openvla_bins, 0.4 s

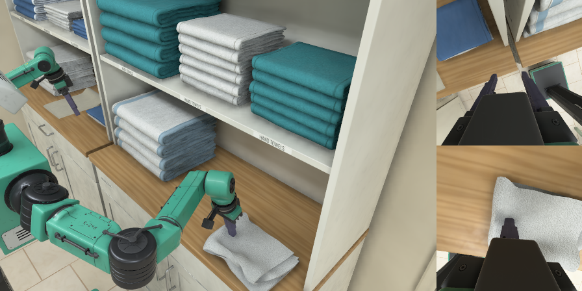R 42 262 1030, 16 71 68, 75 36 -55, 0. L -574 -146 1364, 22 75 63, 48 48 -74, 55. Camera 810, 0 -84 -55

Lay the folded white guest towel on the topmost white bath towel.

114 135 116 128 99 109 0 128 128 128 128 128 128 175
